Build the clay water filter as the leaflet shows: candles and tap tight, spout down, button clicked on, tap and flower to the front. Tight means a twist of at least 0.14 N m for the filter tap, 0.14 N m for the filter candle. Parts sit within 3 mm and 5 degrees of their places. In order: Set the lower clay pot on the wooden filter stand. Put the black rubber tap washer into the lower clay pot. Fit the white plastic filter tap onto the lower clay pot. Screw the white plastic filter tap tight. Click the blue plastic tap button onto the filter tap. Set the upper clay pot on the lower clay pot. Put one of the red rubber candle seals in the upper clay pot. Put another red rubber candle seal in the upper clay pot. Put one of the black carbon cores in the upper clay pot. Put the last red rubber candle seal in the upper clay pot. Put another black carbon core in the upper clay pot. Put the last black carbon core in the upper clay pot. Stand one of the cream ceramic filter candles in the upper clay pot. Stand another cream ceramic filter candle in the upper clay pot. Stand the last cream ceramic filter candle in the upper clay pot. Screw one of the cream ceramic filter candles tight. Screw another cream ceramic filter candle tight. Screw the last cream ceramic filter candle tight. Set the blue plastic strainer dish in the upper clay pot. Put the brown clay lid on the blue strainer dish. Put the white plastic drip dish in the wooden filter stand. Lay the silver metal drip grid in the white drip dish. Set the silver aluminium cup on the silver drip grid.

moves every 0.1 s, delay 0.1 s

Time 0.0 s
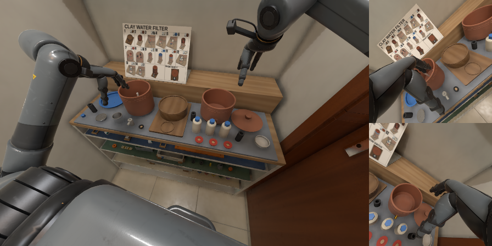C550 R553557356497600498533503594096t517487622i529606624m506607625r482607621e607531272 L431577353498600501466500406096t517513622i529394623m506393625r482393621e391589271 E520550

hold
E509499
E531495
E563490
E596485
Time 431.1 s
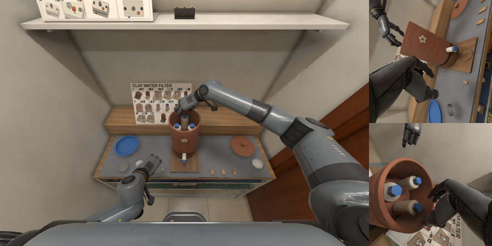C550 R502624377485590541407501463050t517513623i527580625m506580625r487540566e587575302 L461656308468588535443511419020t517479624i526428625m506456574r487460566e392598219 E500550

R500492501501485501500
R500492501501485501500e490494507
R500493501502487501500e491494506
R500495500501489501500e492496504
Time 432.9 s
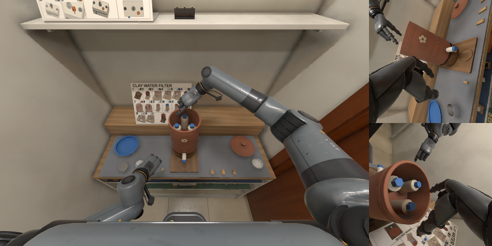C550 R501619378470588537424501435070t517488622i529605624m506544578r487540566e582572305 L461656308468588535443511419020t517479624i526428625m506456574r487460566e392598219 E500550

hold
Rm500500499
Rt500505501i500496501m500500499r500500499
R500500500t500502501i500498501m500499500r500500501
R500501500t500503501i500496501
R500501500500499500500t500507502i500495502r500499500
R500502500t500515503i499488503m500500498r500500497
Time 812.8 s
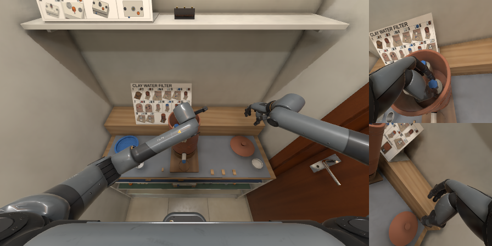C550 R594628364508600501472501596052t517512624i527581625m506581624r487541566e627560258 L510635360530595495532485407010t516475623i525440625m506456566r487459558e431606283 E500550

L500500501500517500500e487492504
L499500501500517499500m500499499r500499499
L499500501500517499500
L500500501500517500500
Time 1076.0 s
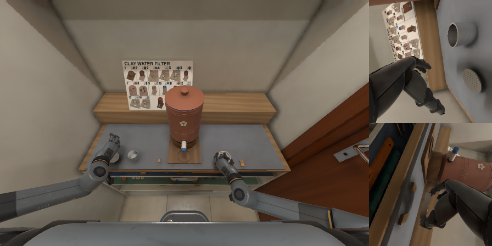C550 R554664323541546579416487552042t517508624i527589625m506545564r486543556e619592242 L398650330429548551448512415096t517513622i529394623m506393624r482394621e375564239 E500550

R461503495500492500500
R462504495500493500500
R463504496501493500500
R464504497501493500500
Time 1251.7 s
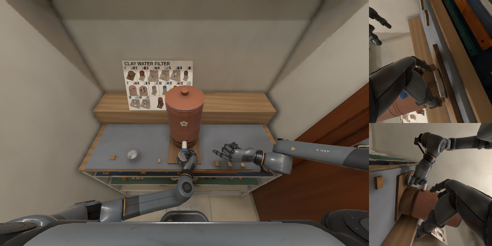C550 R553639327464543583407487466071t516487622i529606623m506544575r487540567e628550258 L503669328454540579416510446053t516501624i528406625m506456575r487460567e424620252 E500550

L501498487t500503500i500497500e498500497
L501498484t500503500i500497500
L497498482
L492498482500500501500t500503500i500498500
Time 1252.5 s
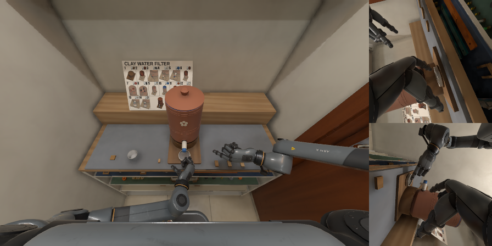C550 R553639327464543583407487466071t516487622i529606623m506544575r487540567e628550258 L495667316454539580415508448064t516508623i529399625m506456575r487460567e412616245 E500550

L458499496501501503500i500499500e467480497
L456500498501501503500t500503499i500498499e467477499
L455501500501501503500e469475498
L453503501500501504500t500500501i500501500e471473497
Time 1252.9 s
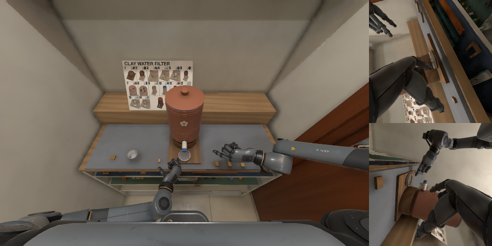C550 R553639327464543583407487466071t516487622i529606623m506544575r487540567e628550258 L476666314454536581414505449067t517511622i529398624m506456575r487460567e398606244 E500550

L452503501500501504500t500501500i500498500e473472498
L453503502501501503500t500498501i500500501
L456503503501501502500t500502499i500497499
L459504503501500502500
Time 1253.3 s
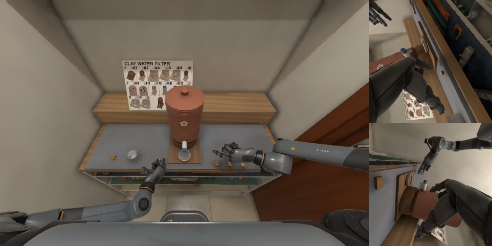C550 R553639327464543583407487466071t516487622i529606623m506544575r487540567e628550258 L455667315454533582413501451068t517510623i529396624m506456575r487460567e387593243 E500550

L463505504i500498499
L466506505500500501500t500501500
L471506504
L476505503
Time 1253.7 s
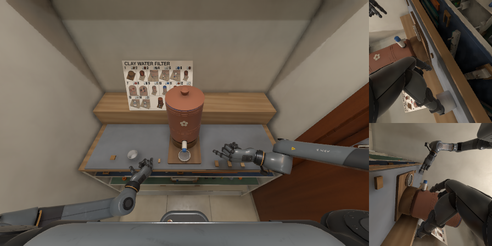C550 R553639327464543583407487466071t516487622i529606623m506544575r487540567e628550258 L439670316454532583413499452069t517513622i529399625m506456575r487460567e382586242 E500550

L483504503
L490502502
hold
hold
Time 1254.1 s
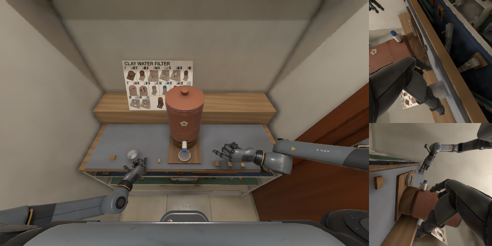C550 R553639327464543583407487466071t516487622i529606623m506544575r487540567e628550258 L432671317454532583413499451068t517513622i529399625m506456575r487460567e382584242 E500550

L500500499
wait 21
Lm500500502
Lm500497518r500501510
Li501495498m500477540r500494532
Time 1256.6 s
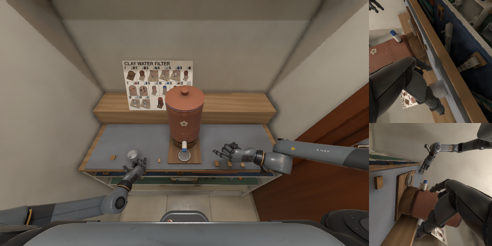C550 R553639327464543583407487466071t516487622i529606623m506544575r487540567e628550258 L432671317454532583413499451068t517513622i529399625m506456576r487460567e381584242 E500550

Lm500455544r498463552
Lm500446531r495438543
Lm500458511r496447523
L500500500m500477501r497470503
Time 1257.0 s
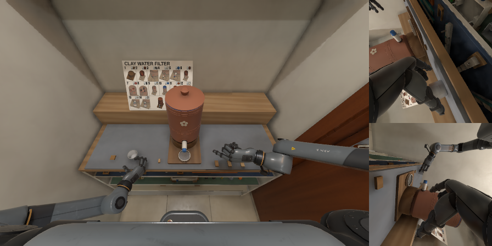C550 R553639327464543583407487466071t516487622i529606623m506544575r487540567e628550258 L432671317454532583413499451092t517513622i529399625m506409625r484416623e381584242 E500550

Lm500490499r499486498
Lr499491498
hold
hold
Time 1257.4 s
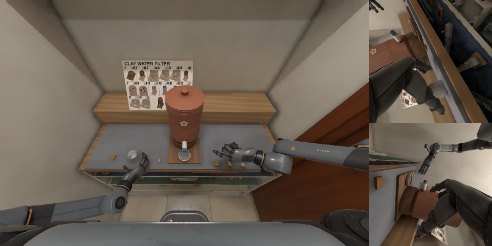C550 R553639327464543583407487466071t516487622i529606623m506544575r487540567e628550258 L432671317454532583413499451096t517513622i529399625m506393625r482394621e381584242 E500550

hold
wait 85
L499500503i500497499r500502500
L497501506t500498501i500501500m500503500r500503500
L495501509t500496501m500505500r500505500
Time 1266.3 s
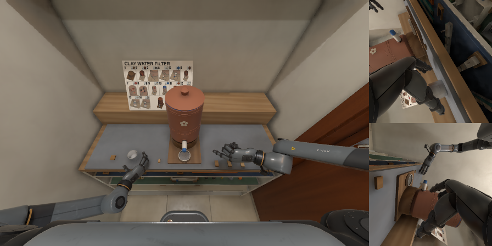C550 R553639327464543583407487466071t516487622i529606623m506544575r487540567e628550258 L432671318454532583413499451096t517512622i529399625m506394625r482395621e382584243 E500550

L493501512t500495502i500503500m500507500r500504500
L492501514t500493501i500500499r500504500e500498509
L493501514i500498499m500505500r500505500
L494501511t500495500i500497498m500505500
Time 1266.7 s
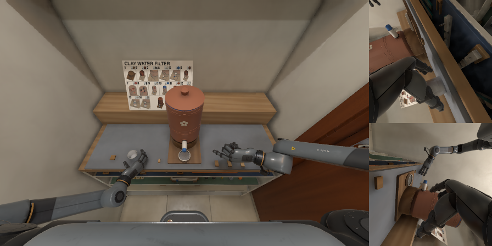C550 R553639326464543583407487466071t516487622i529606623m506544575r487540567e628550258 L429672324454532583413499451085t517505624i528406627m506401625r483400621e382583246 E500550

L495500509t500496500i500499498m500505500r500505500
L497500506t500495500i500502498m500505500r500505500
L498500503i501495499m500501500
L499500501t500499500i501495499m500502500r500501500
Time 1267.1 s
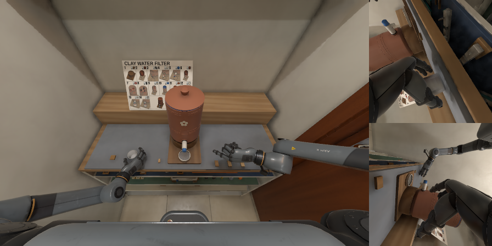C550 R553639327464543583407487466071t516487622i529606623m506544575r487540567e628550258 L427672327454532583413499451077t517499624i528406626m506406625r483406621e382583247 E500550

Li500501499r500501500
Li500504499
Lt500499500i500501499
L500500500t500494500i501495500m500502500
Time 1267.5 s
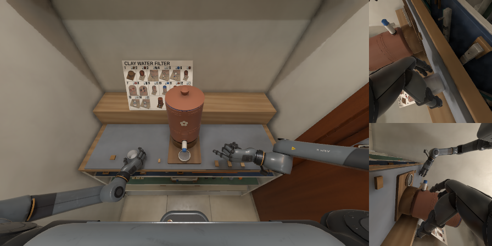C550 R553639327464543583407487466071t516487622i529606623m506544575r487540567e628550258 L427672327454532583413499451077t517500624i528405625m506407625r483407621e382583247 E500550

Lt500499500i500501500m500501500
Lt500499500i500502500
Lt500496501i500505500m500501500
Lt500502500i500499499m500499500
Lt500501500i500498500
Lt500504499i500501499
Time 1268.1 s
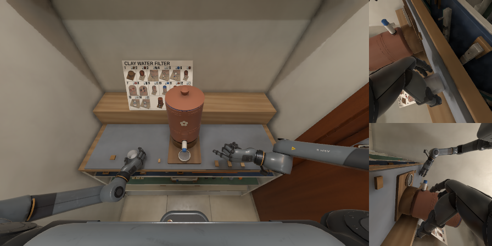C550 R553639327464543583407487466071t516487622i529606623m506544575r487540567e628550258 L427672327454532583413499451075t517497624i528405625m506408625r483407621e382583247 E500550

hold
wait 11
Lt500495500i500505500m500503500r500503500
Lt500490500i499510500m500509500r501509500
Lt500488500i499512500m500512500r501512500
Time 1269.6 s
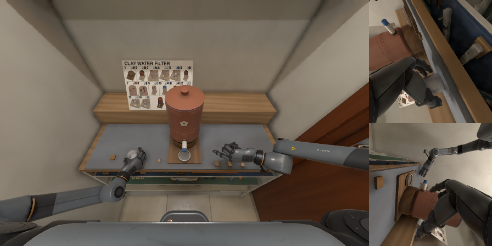C550 R553639327464543583407487466071t516487622i529606623m506544575r487540567e628550258 L427672327454532583413499451067t517495623i527412624m506411625r484411621e382583247 E500550

Lt500494500i499506500m500506500r501510500
Lt500496500i500504500m500505500
Lt500499500m500501500
Lt500494500i500504500m500502500
Lt500490500i500506500m500503500
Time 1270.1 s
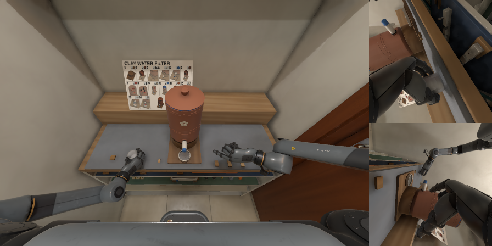C550 R553639327464543583407487466071t516487622i529606623m506544575r487540567e628550258 L427672327454532583413499451051t517488623i527421624m506419625r484420621e382583247 E500550

Lt500490499m500503499r500505500
Li500506499m500504499r501506500
Lt501494499i500505499
Lt501496500i500504500m500503500r500503500
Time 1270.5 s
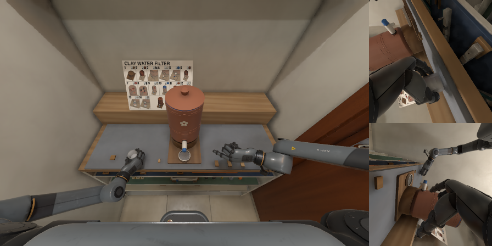C550 R553639327464543583407487466071t516487622i529606623m506544575r487540567e628550258 L427672327454532583413499451049t516486623i526422624m506420624r485426621e382583247 E500550

Lt501497500i500503500m500502500
Li500502500
Lt500498500m500501500
Li500501500
Lt500498500
Lt500498500
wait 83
L500499500
L501498500
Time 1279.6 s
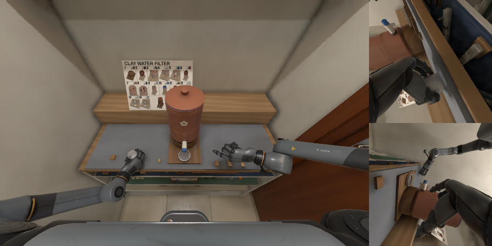C550 R553639327464543583407487466071t516487622i529606623m506544575r487540567e628550258 L427672327454532583413499451050t517488624i526421625m506420625r485427621e382583247 E500550

L502495499
L504493498
L509491496500501500500
L513489495500502500500
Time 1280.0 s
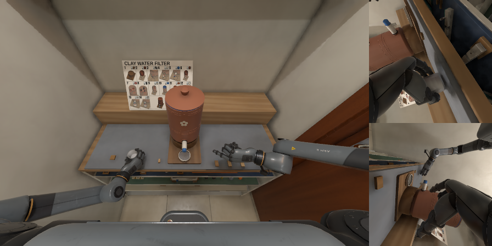C550 R553639327464543583407487466071t516487622i529606623m506544575r487540567e628550258 L428669326454532583412499452050t517488624i526421625m506420625r485427621e381582246 E500550

L519489494500503500500
L524491493500504500500
L530493493500504500500
L533494493500504500500
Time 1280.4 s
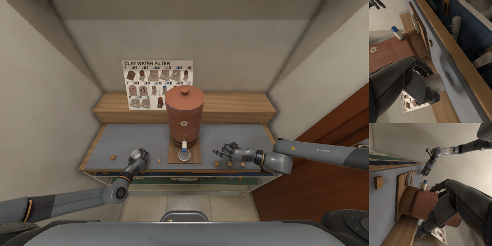C550 R553639327464543583407487466071t516487622i529606623m506544575r487540567e628550258 L438665324458532585410499456050t517488624i526421625m506420625r485427621e381583245 E500550

L536496492500505500500
L538498491500505500500e509515504
L539498491500504500500e511517505
L539498492500504500500
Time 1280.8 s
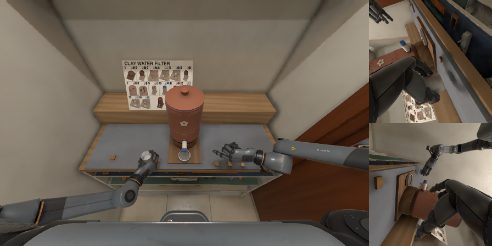C550 R553639327464543583407487466071t516487622i529606623m506544575r487540567e628550258 L454664320464532587407499462050t517488624i526421625m506420625r485427621e385590247 E500550

L538499493500505499500
L537499493500505499500
L536499494500504500500
L535499494500504500500
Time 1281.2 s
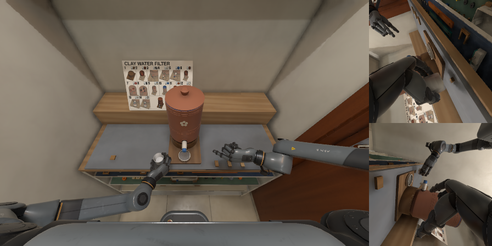C550 R553639326464543583407487466071t516487622i529606623m506544575r487540567e628550258 L471663318470532590405499468050t517488624i526421625m506420625r485427621e391598248 E500550

L535500495500505500500e516516507
L535500496500505500500e517515508
L533500497500504500500e518515506
L530501498500503500500e517514505
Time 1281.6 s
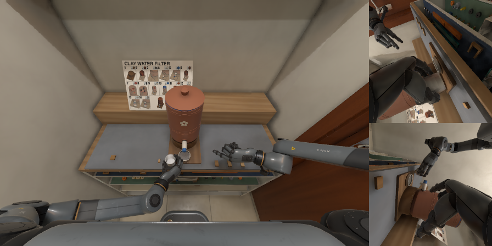C550 R553639327464543583407487466071t516487622i529606623m506544575r487540567e628550258 L487663316476532592403499475050t517488624i526421625m506420625r485427621e399605250 E500550

L527501500500503500500
L524500501
L519500503
L514500506500501499500
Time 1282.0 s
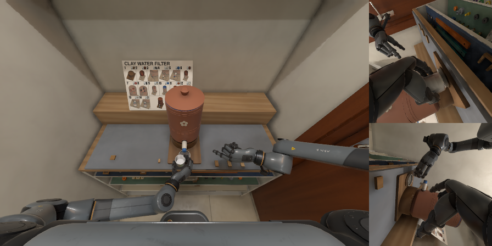C550 R553639326464543583407487466071t516487622i529606623m506544575r487540567e628550258 L499664316478532592403499478050t517488624i526421625m506420625r485427621e406611252 E500550

L509500507
L505500507500501500500
L502500505
L501500503
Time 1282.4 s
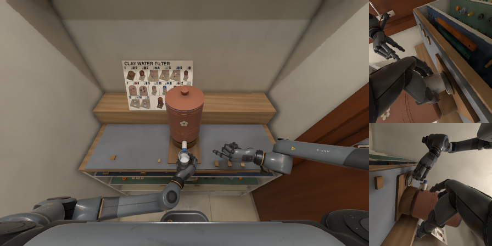C550 R553639326464543583407487466071t516487622i529606623m506544575r487540567e628550258 L502664319480532593402499479050t517488624i526421625m506420625r485427621e408611254 E500550

hold
hold
hold
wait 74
L500499502
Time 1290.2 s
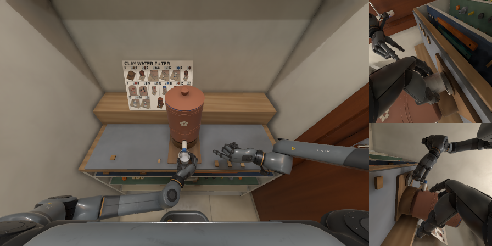C550 R553639327464543583407487466071t516487622i529606623m506544575r487540567e628550258 L502664320480532593402499479050t517488624i526421625m506420625r485427621e408611254 E500550

L500499504
L499499507
L499500509
L499500510
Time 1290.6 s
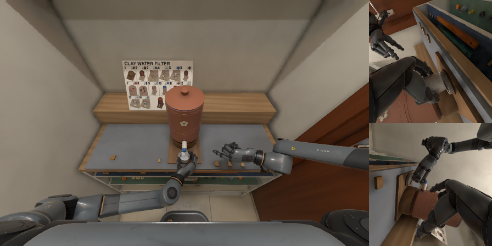C550 R553639327464543583407487466071t516487622i529606623m506544575r487540567e628550258 L502664323480532593402499479050t517488624i526421625m506420625r485427621e408611255 E500550

L500500510
L500500510
L499500509
L499502507
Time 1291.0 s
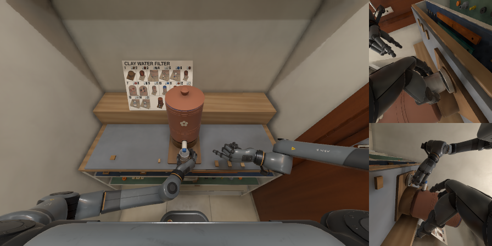C550 R553639327464543583407487466071t516487622i529606623m506544575r487540567e628550258 L502664327480532593402499479050t517488624i526421625m506420625r485427621e409611257 E500550

L500503505
L500503502
L500504501
L500504500
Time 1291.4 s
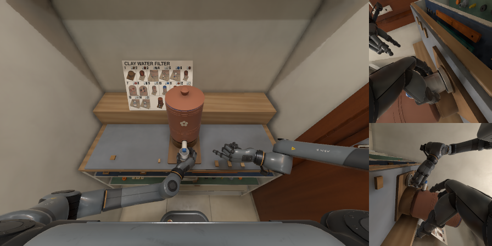C550 R553639327464543583407487466071t516487622i529606623m506544575r487540567e628550258 L502665328480532593402499479050t517488624i526421625m506420625r485427621e410611258 E500550

L500503500
hold
hold
hold
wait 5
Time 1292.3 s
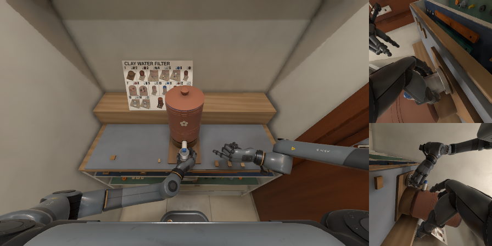C550 R553639327464543583407487466071t516487622i529606623m506544575r487540567e628550258 L502666328480532593402499479050t517488624i526421625m506420625r485427621e410611258 E500550

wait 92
L500501499
L499502500
L499502500
L500501500
hold
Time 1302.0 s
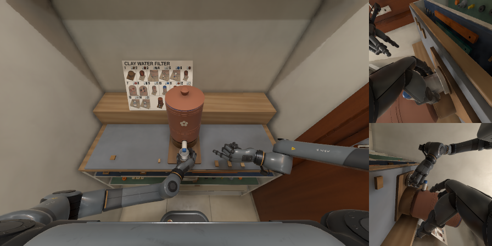C550 R553639327464543583407487466071t516487622i529606623m506544575r487540567e628550258 L502667328480532593402499479050t517488624i526421625m506420625r485427621e410611258 E500550

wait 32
Lt500498500m500501500
Lt500499500i500501500
Lt500501500i500499500m500499500
Lr500499500
Lt500502500i500498500m500498500r500498500
Lt500503500i500497500m500497500r500497500
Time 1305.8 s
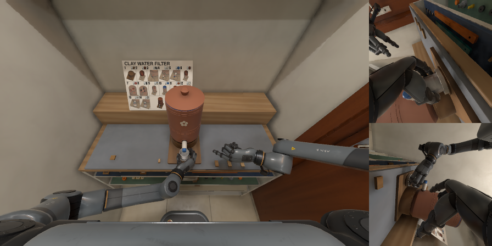C550 R553639327464543583407487466071t516487622i529606623m506544575r487540567e628550258 L502667328480532593402499479052t517489624i527420625m506419625r485427621e410611258 E500550

Lt500504500i500496500m500496500r500495500
Lt500509500i501490500m500491500r499487500
Lt500510500i501489500m500490500r498482500
Lt500507500r499486500
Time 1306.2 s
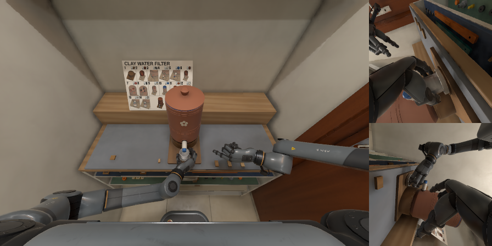C550 R553639327464543583407487466071t516487622i529606623m506544575r487540567e628550258 L502667328480532593402499479066t517495624i527413625m506412625r484417621e410611258 E500550

hold
hold
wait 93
L500500499t500501500i500499500m500499500r500499500
L500500497t500503500i500497500m500497500r500497500
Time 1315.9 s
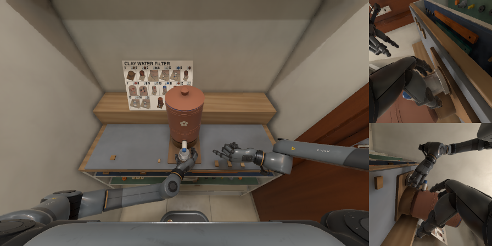C550 R553639327464543583407487466071t516487622i529606623m506544575r487540567e628550258 L502667328480532593402499479076t517500624i528407625m506407625r483407621e410611258 E500550

L501499493t500503500i500496500m500496500r500497500
L502498490e499500499
L503498487t500504500i500495500m500495500r500495500
L503497484t500503500i500497500m500497500r500497500
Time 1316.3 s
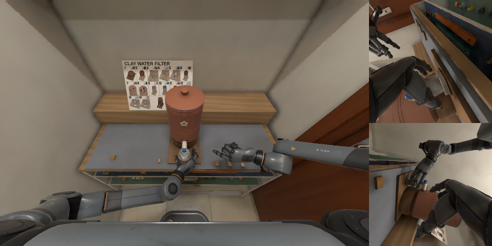C550 R553639327464543583407487466071t516487622i529606623m506544575r487540567e628550258 L503666325480532593402499479084t516503624i528403625m506403625r483404621e410612257 E500550

L504497479t500506499i500496500m500494500r499494500
L504496476t500503500m500497500r500497500
L500494475500499500500t501506499i501495499m500494500r499494500
L495493476t501501500i500498500m500499500r500498500
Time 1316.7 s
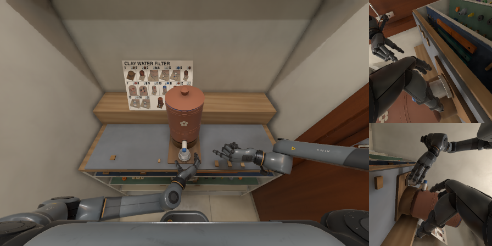C550 R553639327464543583407487466071t516487622i529606623m506544575r487540567e628550258 L504665315480532593402499479095t516509623i529398625m506398625r482398622e409613252 E500550

L485490481500498500500t500503499i500497499m500496500r500496499
L476487485500497500500t500502499
L469487488500497500500e475482492
L465486490500497500500r500499500
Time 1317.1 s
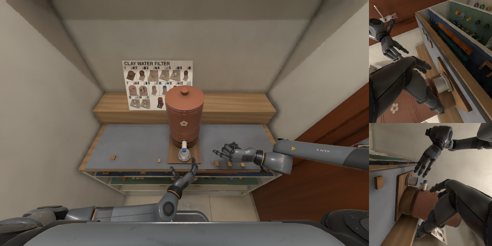C550 R553639327464543583407487466071t516487622i529606623m506544575r487540567e628550258 L496660307477533592403499476096t517512622i529395624m506393625r482393621e400608246 E500550

L463485493500497500500i500499500
L462485495501497500500
L461484498
L460483501
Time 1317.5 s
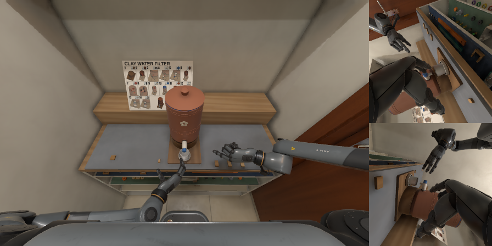C550 R553639327464543583407487466071t516487622i529606623m506544575r487540567e628550258 L480653304474532591404500472096t517513622i529394624m506393625r482393621e388595243 E500550

L459484502500499501500
L460484503e478457499
L462484503500499500500
L466486503
